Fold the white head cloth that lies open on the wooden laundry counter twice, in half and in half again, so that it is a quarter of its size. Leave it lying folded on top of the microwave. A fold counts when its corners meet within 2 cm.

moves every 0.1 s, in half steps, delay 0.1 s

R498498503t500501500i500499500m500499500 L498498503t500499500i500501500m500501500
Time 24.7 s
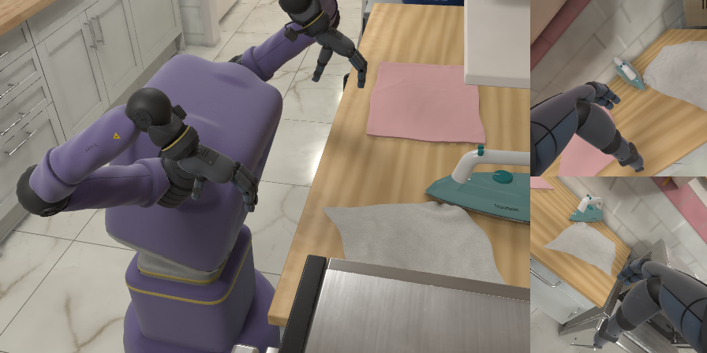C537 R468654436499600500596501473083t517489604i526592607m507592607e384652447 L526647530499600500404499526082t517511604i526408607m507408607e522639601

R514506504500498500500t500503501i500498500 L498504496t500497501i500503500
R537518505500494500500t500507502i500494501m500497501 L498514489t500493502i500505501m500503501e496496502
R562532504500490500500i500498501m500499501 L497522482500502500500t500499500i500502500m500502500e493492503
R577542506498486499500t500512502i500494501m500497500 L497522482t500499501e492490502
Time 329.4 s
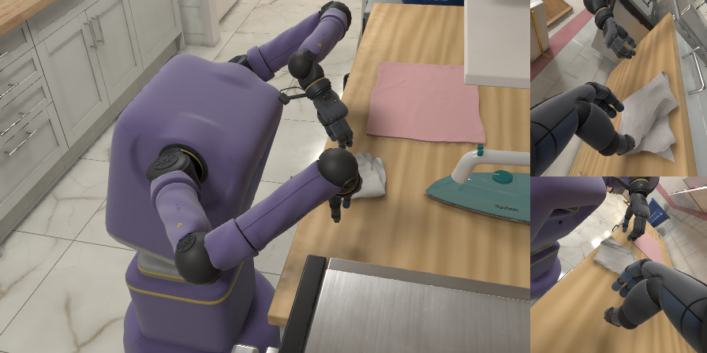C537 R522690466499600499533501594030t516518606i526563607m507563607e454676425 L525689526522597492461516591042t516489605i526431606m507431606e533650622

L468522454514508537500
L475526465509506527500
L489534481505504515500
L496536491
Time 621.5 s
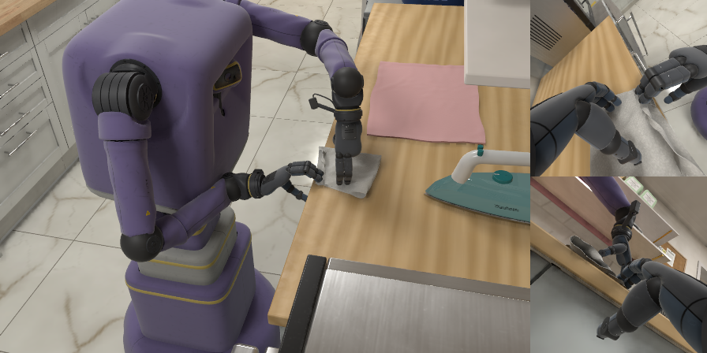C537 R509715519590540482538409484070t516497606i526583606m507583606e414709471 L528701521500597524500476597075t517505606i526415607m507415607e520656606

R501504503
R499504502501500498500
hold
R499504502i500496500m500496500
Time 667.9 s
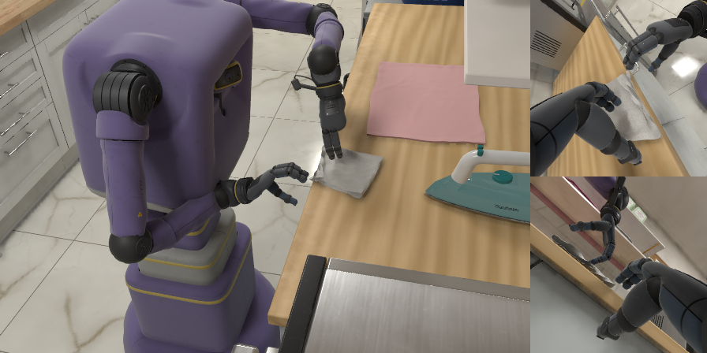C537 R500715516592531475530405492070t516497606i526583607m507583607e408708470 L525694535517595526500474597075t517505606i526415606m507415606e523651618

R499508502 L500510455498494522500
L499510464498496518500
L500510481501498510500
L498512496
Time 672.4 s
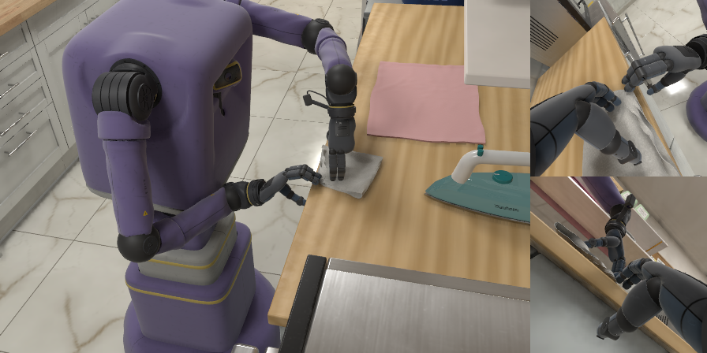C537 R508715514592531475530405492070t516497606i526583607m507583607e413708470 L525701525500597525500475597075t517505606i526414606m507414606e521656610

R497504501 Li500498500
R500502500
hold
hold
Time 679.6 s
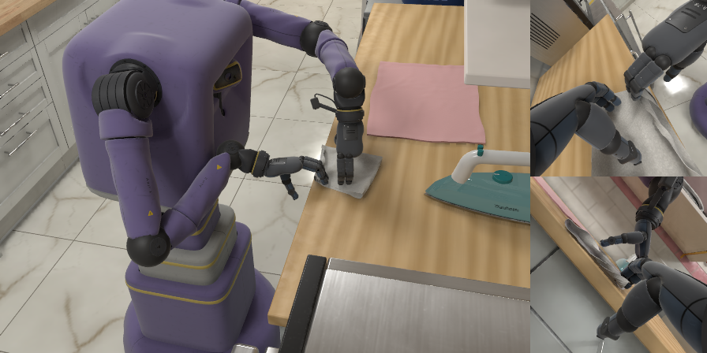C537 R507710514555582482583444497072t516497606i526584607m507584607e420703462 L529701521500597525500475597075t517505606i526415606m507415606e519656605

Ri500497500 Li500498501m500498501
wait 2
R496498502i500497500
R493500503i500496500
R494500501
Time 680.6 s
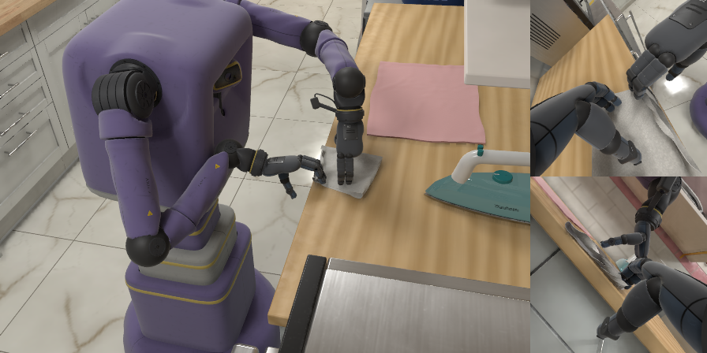C537 R506710514555582482583444497070t516497606i526583607m507583607e420704462 L529700521500597525500475597075t517505606i526415607m507415607e519656605

R504472498i500499500
R504470500i500501500
R503472499
R502482501 Li500499500m500499500
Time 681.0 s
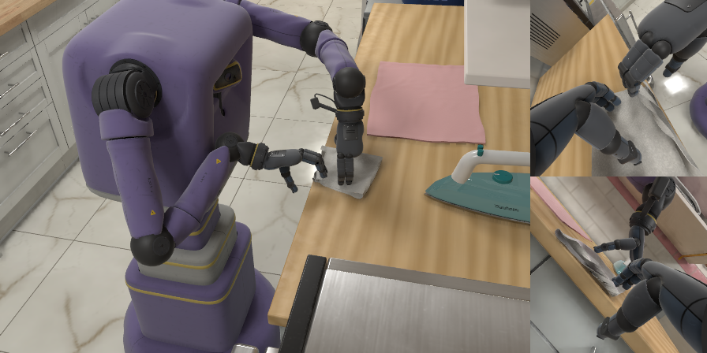C537 R507704514555582482583444497070t516497606i526583607m507583607e423703462 L529701521500597525500475597076t517505606i526414606m507414606e519656605

hold
hold
hold
R496502500503500488500 L501506503i500499500m500499500
R494506498506502475500e465498487
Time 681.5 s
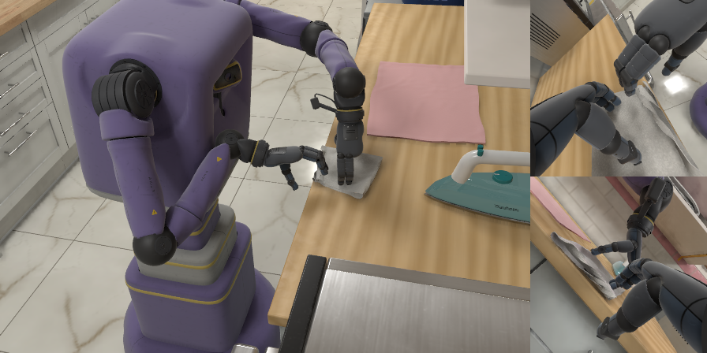C537 R508703514555582482583444497070t516497606i526583607m507583607e423703462 L529701521500597525500475597075t517505606i526414606m507414606e519656605

R492510497508502469500 L502504501
R492508497506502468500 L503504502i500499500m500499500
R492512497504502467500 L505504503
R494512498502504468500 L505504503
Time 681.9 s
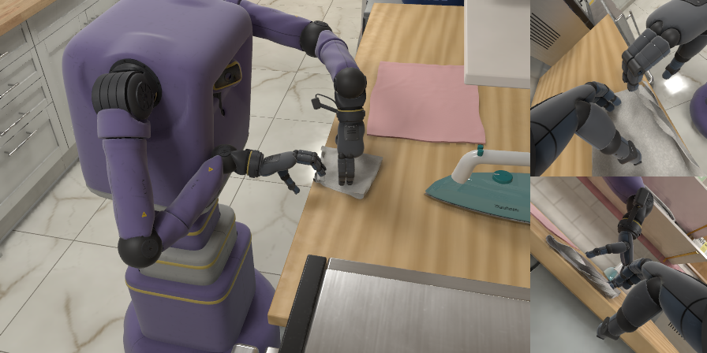C537 R507705513573567485567426493070t516497606i526583607m507583607e413704461 L530701521500597525500475597075t517505606i526414606m507414606e519655604

R496512500500506469500 Li500500501m500500501
R497512501499508468500
R499514502496508469500
R500512500493510470500
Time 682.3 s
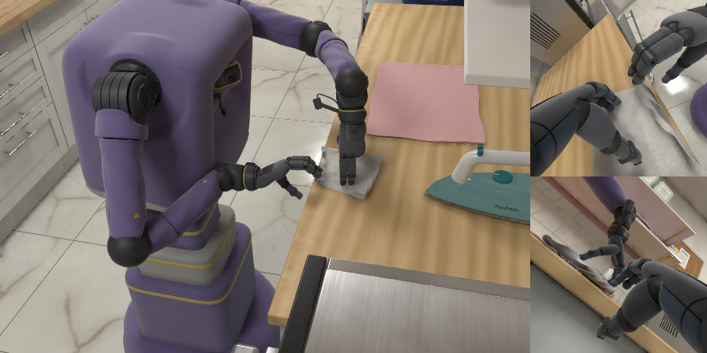C537 R506707513584551483550414490070t516497606i526583607m507583607e409705464 L530700521500597525501475597075t517505606i526414607m507414607e519655604

R500510500493510474500
R499508502496508481500
R500502500498504489500
R500500500
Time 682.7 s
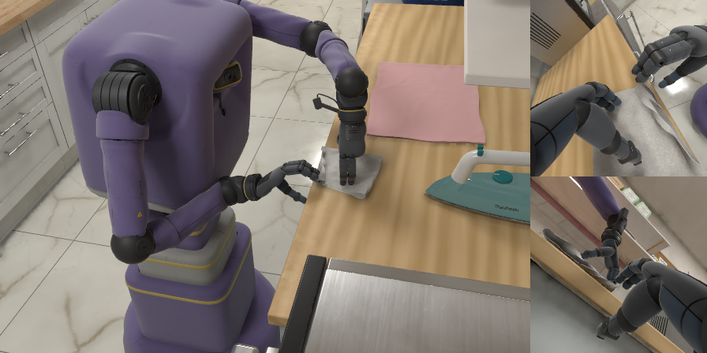C537 R507710513591533475532406491070t516497606i526583607m507583607e410708469 L530700520500597525501475597075t517505606i526414607m507414607e519655604

hold
hold
R496504500492500502500 Li500500499m500500499
R494510498485500505500
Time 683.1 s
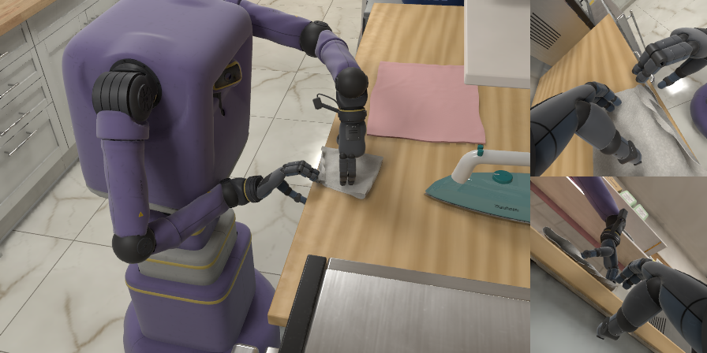C537 R507710512591532474531405492070t516497606i526583607m507583607e410708469 L530700520500597525501475597075t517505606i526414607m507414607e519655604

R498510499489500502500
R504510500
R507508504
R504508505
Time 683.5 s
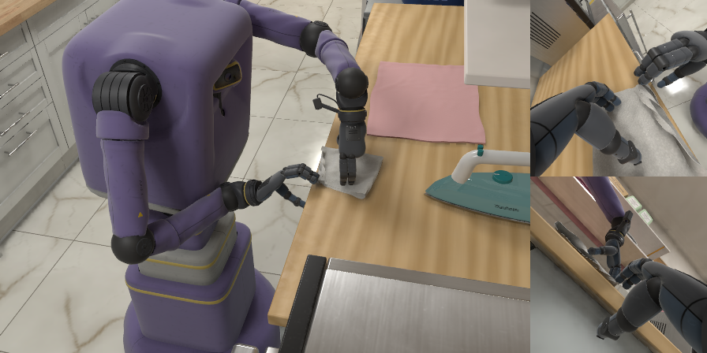C537 R507713512591531472532405498070t516497606i526583607m507583607e410708469 L530701521500597525500475597075t517505606i526414606m507414606e519655604

R502508504 Li500501501m500500501
R501508503
R499508502 Lm500501501
R500506500
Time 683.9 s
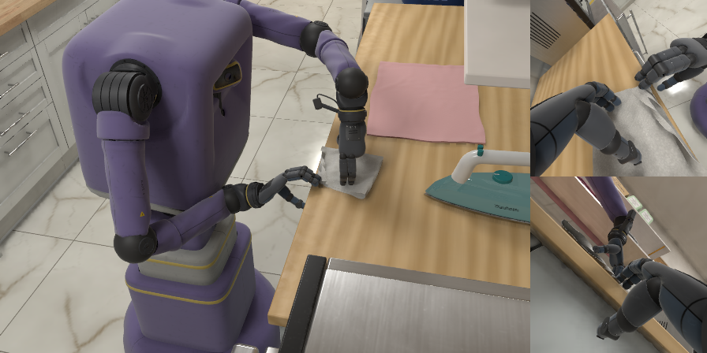C537 R508715513591531472532405498070t516497606i526583607m507583607e411708469 L530701520500597525500475597075t517505606i526414606m507414606e519655604

R499504502
R499504502
R499504502499500502500
Ri500498500
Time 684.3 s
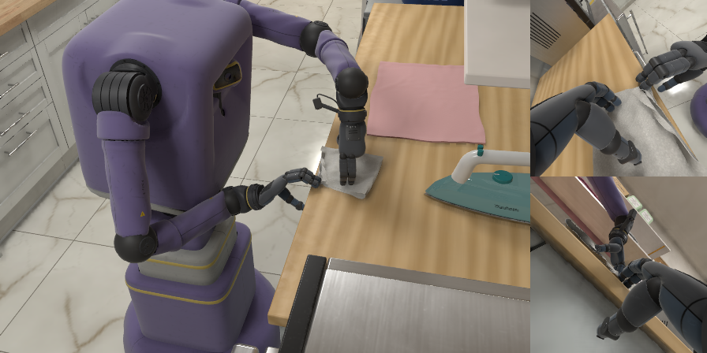C537 R508716513591531473532405498072t516497606i526584606m507584606e411708470 L530701520500597525500475597075t517505606i526415607m507415607e519655604

Ri500497500
hold
Ri500496500
hold
Ri500495500
R499502502
Li500500501
R499498502i500494500
R499492502 Lm500500501
R497486501i500494500
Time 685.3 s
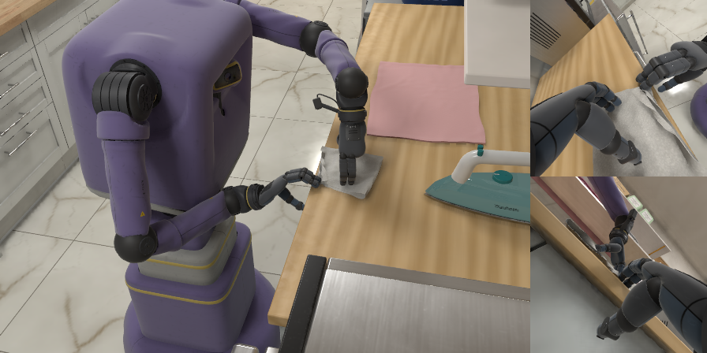C537 R508716513591531472532405498071t516497606i526583606m507583606e411708470 L530700520500597525500475597075t517505606i526415607m507415607e519655604

R497480501e504496490
R494474501i500498500 Lm500500499
R493470503i500501500 Li500500499
R488472504
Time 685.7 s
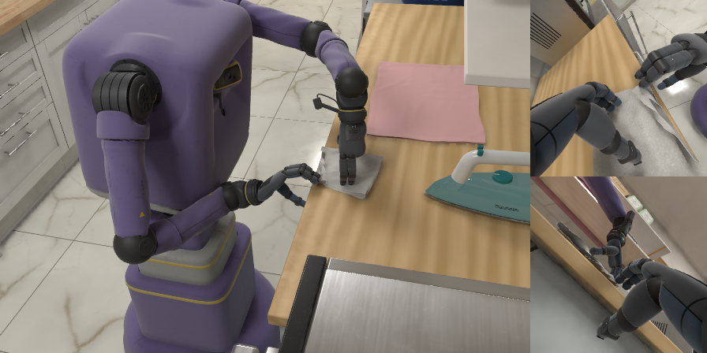C537 R507711513591532472533405499069t516497606i526582607m507582607e411707468 L530700520500597525501475597075t517505606i526415607m507415607e519655604

R484478506
R477484507i500501500
R474490507
R482496505
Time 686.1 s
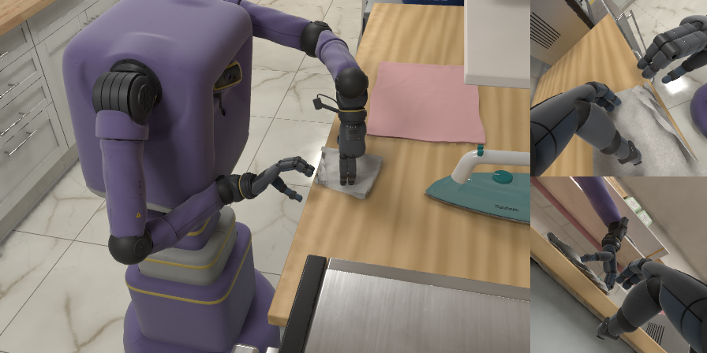C537 R503708514591532472533406499070t516497606i526583607m507583607e409707467 L530701520500597525500475597075t517505606i526415606m507415606e519655604

hold
Li500500501m500500501
hold
R501496503499500502500
R504492500502496511500
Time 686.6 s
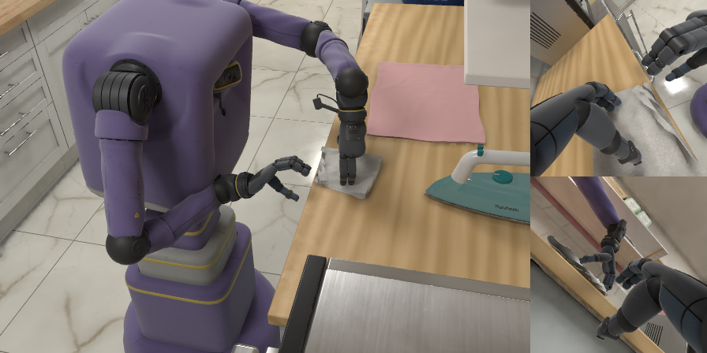C537 R502708514591532472533406499070t516497606i526583607m507583607e407707467 L530700520500597525500475597075t517505606i526415607m507415607e519655604

R511486498503494521500
R514484497503492528500
R514484497503492528500
R513486499503494528500
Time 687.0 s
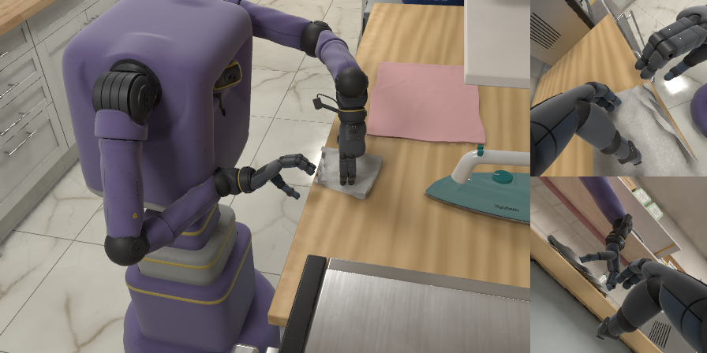C537 R504706513585547477548412498070t516497606i526583607m507583607e407705465 L530700520500597525500475597075t517505606i526415607m507415607e519655604

R513488499504494531500
R514492500504496531500e531496489
R514496500502498530500e539496491
R514496500502498530500
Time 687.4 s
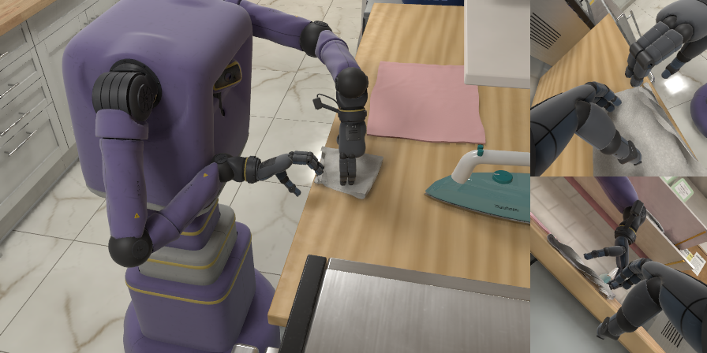C537 R507705513573566481566425498070t516497606i526583607m507583607e413705463 L530700520500597525500475597075t517505606i526415607m507415607e519655604

R512496500502498530500
R509498501502500527500
R509500501500500522500
R504498500501500513500 Lm500499500
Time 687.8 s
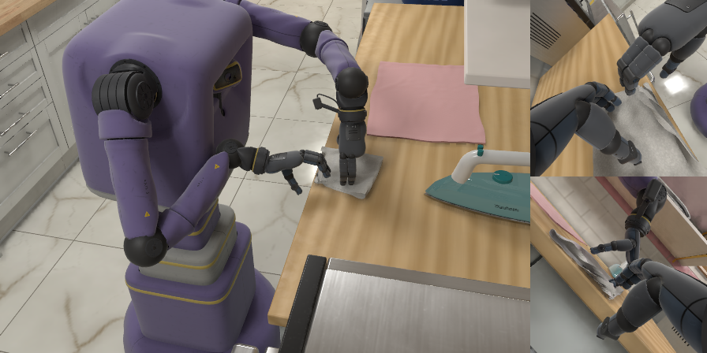C537 R510705512558580483581441498070t516497606i526583607m507583607e421704463 L530700520500597525500475597075t517505606i526415607m507415607e519655604

Li500500499
R499498502
Lm500500499
hold
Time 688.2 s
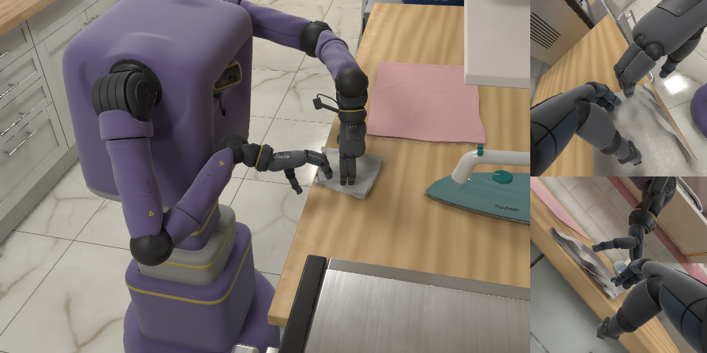C537 R510705512555582483583444498070t516497606i526583607m507583607e421704463 L530701521500597525500475597075t517505606i526414606m507414606e519655604

hold
R499502502
R499508502 Li500500501m500500501
R497510501
R497510501
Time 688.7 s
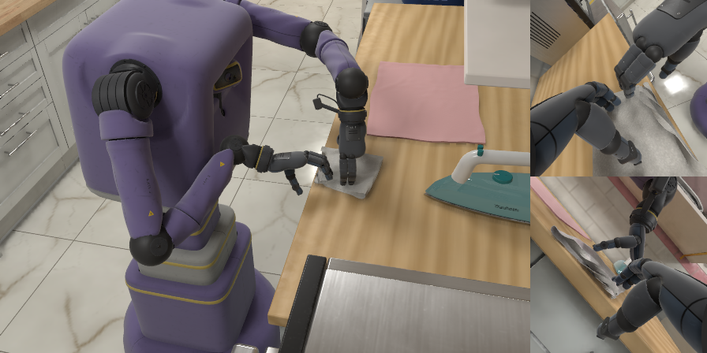C537 R510707512555582483583444498070t516497606i526583607m507583607e421704463 L530701521500597525500475597075t517505606i526414606m507414606e519655604

R500512500
R500512500
R497508501
R496506502
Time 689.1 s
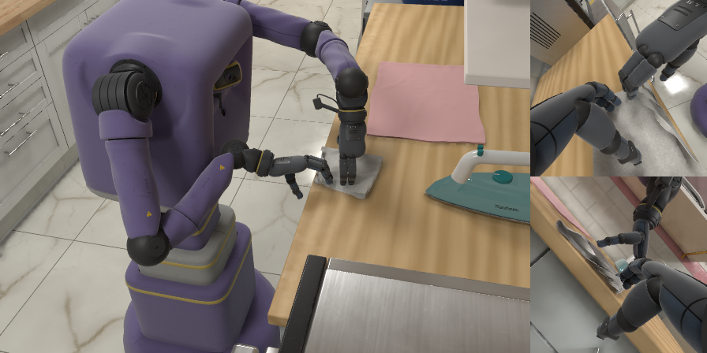C537 R510709512555582483583444498070t516497606i526583607m507583607e419705463 L530701520500597525500475597075t517505606i526415606m507415606e519655604

R495502504
R493500503
R491498504
R491498504
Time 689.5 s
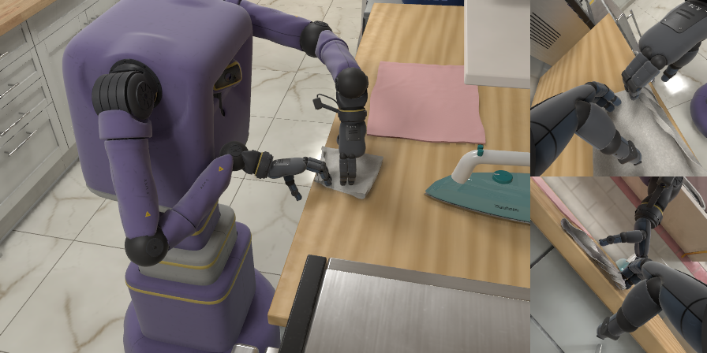C537 R509710512555582483583444498071t516497606i526583607m507583607e418705463 L530701520500597525500475597075t517505606i526415606m507415606e519655604

R491498504
R491498504i500499500 Li500500501
R492498505
R493498503
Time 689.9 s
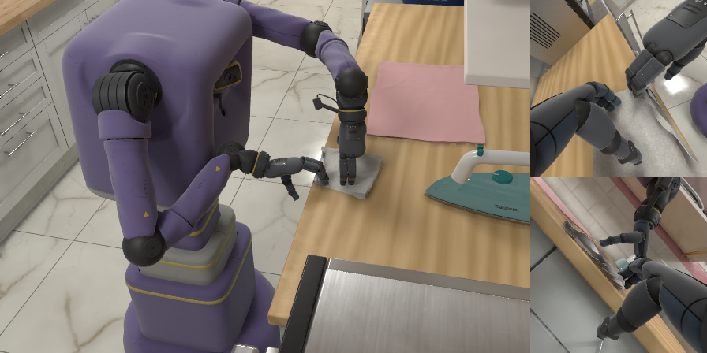C537 R507710513555582483583444498071t516497606i526584607m507584607e417705464 L530701520500597525500475597075t517505606i526415607m507415607e519655604

hold
hold
hold
R496500502
hold
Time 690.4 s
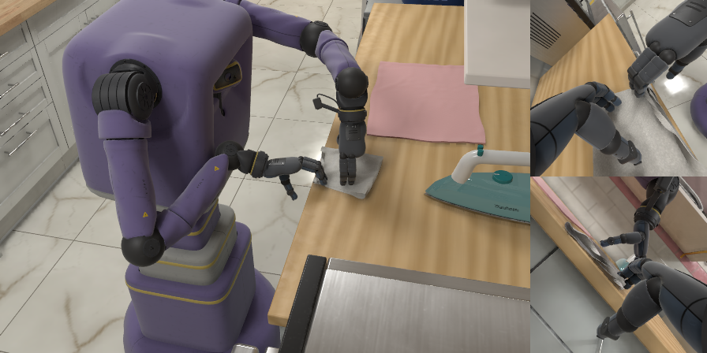C537 R507710513555582483583444498071t516497606i526584607m507584607e417705464 L530700520500597525500475597075t517505606i526415607m507415607e519655604

R496502502i500498500
hold
hold
Li500499500
R499494502i500497500
